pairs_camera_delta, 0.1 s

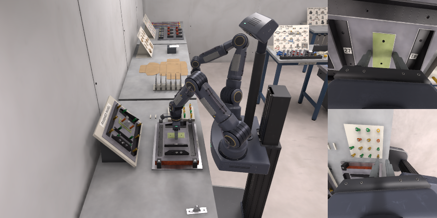R 224 -131 1854, 3 84 54, 99 -9 8, 17. L 82 166 1694, 3 84 54, 1 -54 84, 64. Base. Camera 1966, -3 -84 -54

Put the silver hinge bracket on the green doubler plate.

R: position x=+0 y=+0 z=+0 rotation rx=+0.1 ry=+0.0 rz=+0.0 | L: position x=+0 y=-6 z=-4 rotation rx=-0.2 ry=+0.0 rz=+0.0 grip=-1 | base forward=+0 left=+0 turn_left=+0.0
